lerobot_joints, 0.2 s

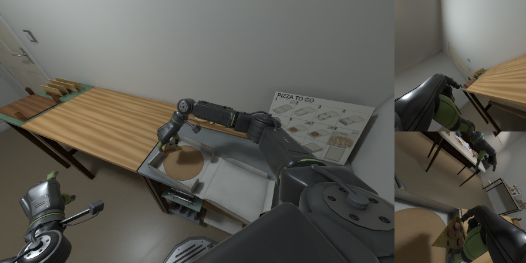R joints 66 33 -70 78 98 -66 -66, 527 -93 932, 14 2 -99, -15 99 0, 44, tips 14 7 125, 15 88 125, 6 44 67, -10 41 60, -22 40 54. L joints 52 67 -90 136 -29 -86 103, 459 279 1002, 68 19 -71, -68 -18 -71, 57, tips 15 2 125, 15 -96 126, 6 -44 74, -10 -40 66, -21 -39 60. Torso joints 475. Base. Head -26 45. Camera 97 -35 1446, 64 -31 -71, -43 -90 0
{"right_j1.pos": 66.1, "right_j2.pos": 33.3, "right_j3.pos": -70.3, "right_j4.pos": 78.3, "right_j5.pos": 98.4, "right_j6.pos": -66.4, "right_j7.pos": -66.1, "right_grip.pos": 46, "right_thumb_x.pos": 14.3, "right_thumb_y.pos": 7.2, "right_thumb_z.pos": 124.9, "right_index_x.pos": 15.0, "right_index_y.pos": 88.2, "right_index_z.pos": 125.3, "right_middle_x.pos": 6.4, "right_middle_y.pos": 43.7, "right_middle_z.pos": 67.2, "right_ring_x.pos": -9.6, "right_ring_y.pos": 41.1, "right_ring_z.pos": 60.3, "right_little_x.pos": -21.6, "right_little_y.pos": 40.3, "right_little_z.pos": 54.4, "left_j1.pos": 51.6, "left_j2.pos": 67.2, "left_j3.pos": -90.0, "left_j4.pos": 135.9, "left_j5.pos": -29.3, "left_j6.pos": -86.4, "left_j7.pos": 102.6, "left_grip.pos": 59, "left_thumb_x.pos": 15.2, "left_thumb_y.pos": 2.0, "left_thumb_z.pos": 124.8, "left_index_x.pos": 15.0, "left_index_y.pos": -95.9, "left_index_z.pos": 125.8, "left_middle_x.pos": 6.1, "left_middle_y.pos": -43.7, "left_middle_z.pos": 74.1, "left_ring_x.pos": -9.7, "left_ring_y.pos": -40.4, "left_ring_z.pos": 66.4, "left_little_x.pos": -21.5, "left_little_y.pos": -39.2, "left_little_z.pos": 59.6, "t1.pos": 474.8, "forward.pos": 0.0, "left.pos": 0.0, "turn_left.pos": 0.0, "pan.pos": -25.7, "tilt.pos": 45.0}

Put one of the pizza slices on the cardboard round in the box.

{"right_j1.pos": 65.3, "right_j2.pos": 31.3, "right_j3.pos": -72.3, "right_j4.pos": 76.6, "right_j5.pos": 100.4, "right_j6.pos": -67.2, "right_j7.pos": -72.7, "right_grip.pos": 30, "right_thumb_x.pos": 14.2, "right_thumb_y.pos": 11.0, "right_thumb_z.pos": 124.9, "right_index_x.pos": 15.7, "right_index_y.pos": 84.4, "right_index_z.pos": 126.0, "right_middle_x.pos": 6.4, "right_middle_y.pos": 43.7, "right_middle_z.pos": 67.1, "right_ring_x.pos": -9.7, "right_ring_y.pos": 41.1, "right_ring_z.pos": 60.2, "right_little_x.pos": -21.4, "right_little_y.pos": 40.4, "right_little_z.pos": 54.3, "left_j1.pos": 51.6, "left_j2.pos": 67.2, "left_j3.pos": -90.0, "left_j4.pos": 135.9, "left_j5.pos": -29.3, "left_j6.pos": -86.4, "left_j7.pos": 102.6, "left_grip.pos": 59, "left_thumb_x.pos": 15.2, "left_thumb_y.pos": 2.0, "left_thumb_z.pos": 124.8, "left_index_x.pos": 15.0, "left_index_y.pos": -95.9, "left_index_z.pos": 125.8, "left_middle_x.pos": 6.1, "left_middle_y.pos": -43.7, "left_middle_z.pos": 74.2, "left_ring_x.pos": -9.7, "left_ring_y.pos": -40.7, "left_ring_z.pos": 65.5, "left_little_x.pos": -21.4, "left_little_y.pos": -39.2, "left_little_z.pos": 59.7, "t1.pos": 474.9, "forward.pos": 0.1, "left.pos": 0.1, "turn_left.pos": 0.0, "pan.pos": -25.8, "tilt.pos": 45.0}
